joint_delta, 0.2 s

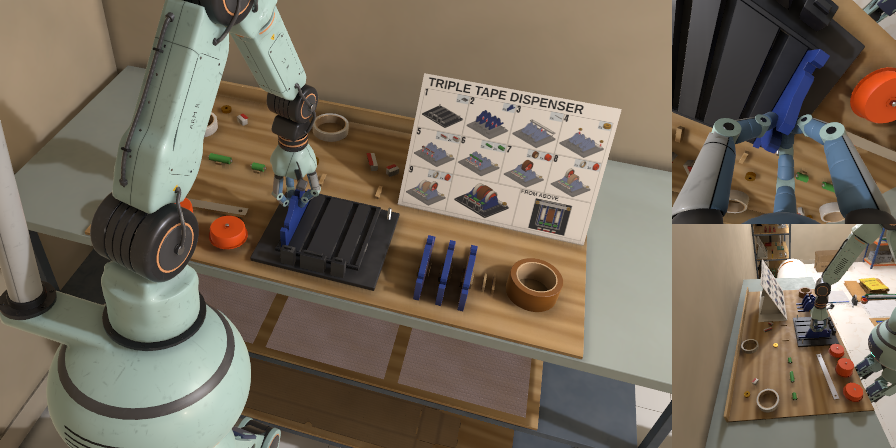R joints 12 21 124 3 27 -107, 369 -83 92, 0 0 -100, -3 100 0, 5, tips 0 -15 146, 5 6 143, -5 6 143. Torso joints 280. Base. Camera -612 -478 1035, 69 21 -69, 32 -95 3

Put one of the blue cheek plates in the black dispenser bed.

R500506500501494499514t500526484i477483478m523483478 B500500500
